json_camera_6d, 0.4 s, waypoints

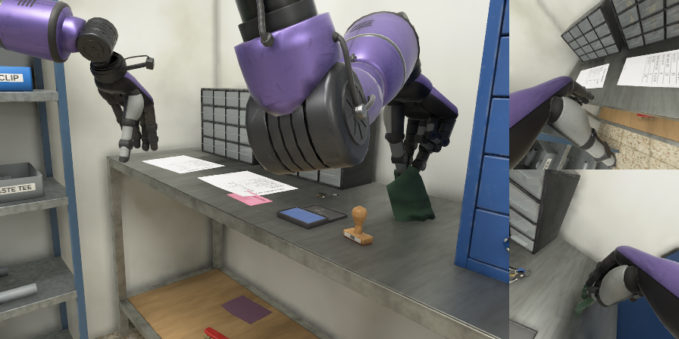R 377 -4 977, -1 98 21, 81 -11 58, 0, tips 28 75 215, 41 96 219, 11 95 218, -17 75 98, -38 73 89. L -349 -62 1174, -1 98 22, -11 21 -97, 168, tips 26 19 216, 37 -182 218, 7 -183 219, -22 -184 213, -49 -181 180. Camera 1207, 1 -98 -22
{"right": {"position": [0.377, -0.004, 0.977], "rotation": [-0.590, -0.177, 0.788, 0.807, -0.112, 0.580], "gripper": 0.000, "thumb": [0.028, 0.075, 0.215], "index": [0.041, 0.096, 0.219], "middle": [0.011, 0.095, 0.218], "ring": [-0.017, 0.075, 0.098], "little": [-0.038, 0.073, 0.089]}, "left": {"position": [-0.349, -0.062, 1.174], "rotation": [0.994, 0.037, -0.108, -0.113, 0.215, -0.970], "gripper": 0.168, "thumb": [0.026, 0.019, 0.216], "index": [0.037, -0.182, 0.218], "middle": [0.007, -0.183, 0.219], "ring": [-0.022, -0.184, 0.213], "little": [-0.049, -0.181, 0.180]}}

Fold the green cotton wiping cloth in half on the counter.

{"right": {"position": [0.362, 0.035, 0.998], "rotation": [-0.629, -0.180, 0.756, 0.778, -0.136, 0.614], "gripper": 0.000, "thumb": [0.029, 0.088, 0.210], "index": [0.039, 0.088, 0.216], "middle": [0.010, 0.088, 0.215], "ring": [-0.017, 0.075, 0.098], "little": [-0.038, 0.073, 0.088]}, "left": {"position": [-0.349, -0.062, 1.174], "rotation": [0.993, 0.038, -0.108, -0.113, 0.215, -0.970], "gripper": 0.168, "thumb": [0.026, 0.019, 0.216], "index": [0.037, -0.182, 0.218], "middle": [0.007, -0.183, 0.219], "ring": [-0.022, -0.184, 0.213], "little": [-0.049, -0.181, 0.180]}}
